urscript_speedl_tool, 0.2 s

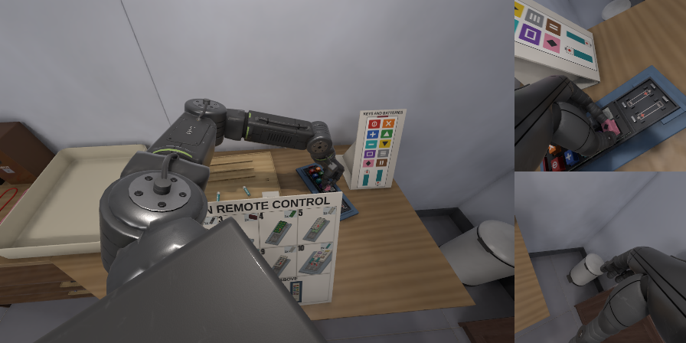R 457 220 68, 0 100 0, 80 0 60, 81, tips 13 -10 103, 18 89 104, 3 89 105, -11 90 102, -24 88 86. L 234 543 405, -11 96 -24, -91 -20 -36, 5, tips 13 -26 104, 13 -50 105, 5 -38 53, -8 -35 47, -18 -35 43. Base. Head 53 49. Camera 599, 0 76 65, 100 0 0

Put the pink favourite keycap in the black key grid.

speedl(in_tool([0.000, 0.000, 0.000, 0.00, 0.00, 0.00]), a=5) # right
rq_move(0) # right
set_thumb([0.000, 0.000, 0.000]) # right
set_index([0.000, 0.000, 0.000]) # right
set_middle([0.000, 0.000, 0.000]) # right
set_ring([0.000, 0.000, 0.000]) # right
set_little([0.000, 0.000, 0.000]) # right
speedl(in_tool([-0.005, -0.013, 0.031, -0.02, -0.04, -0.06]), a=5) # left
rq_move(255) # left
set_thumb([0.000, 0.000, 0.000]) # left
set_index([0.000, 0.000, 0.000]) # left
set_middle([0.000, 0.000, 0.000]) # left
set_ring([0.000, 0.000, 0.000]) # left
set_little([0.000, 0.000, 0.000]) # left
set_base([0.000, 0.000, 0.00])
set_head([0.00, 0.00])
